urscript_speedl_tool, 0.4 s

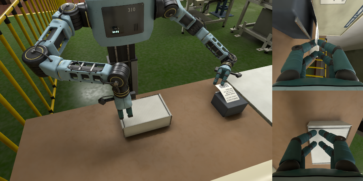R -68 561 421, 0 100 1, -27 -1 96, 4, tips 18 -9 131, 19 10 131, -19 10 131, -19 -10 131. L 432 593 642, -55 10 -83, -5 -100 -8, 0, tips 18 4 130, 19 -5 131, -19 -5 130, -19 4 130. Base. Camera 696, -2 70 71, 100 3 0

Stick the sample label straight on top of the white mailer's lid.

speedl(in_tool([0.000, 0.000, 0.000, 0.00, 0.00, 0.00]), a=5) # right
rq_move(247) # right
set_thumb([0.000, 0.000, 0.000]) # right
set_index([0.000, 0.000, 0.000]) # right
set_middle([0.000, 0.000, 0.000]) # right
set_ring([0.000, 0.000, 0.000]) # right
speedl(in_tool([-0.126, 0.082, 0.134, 0.00, 0.00, 0.00]), a=5) # left
rq_move(255) # left
set_thumb([0.000, 0.000, 0.000]) # left
set_index([0.000, 0.000, 0.000]) # left
set_middle([0.000, 0.000, 0.000]) # left
set_ring([0.000, 0.000, 0.000]) # left
set_base([0.000, 0.000, 0.000])
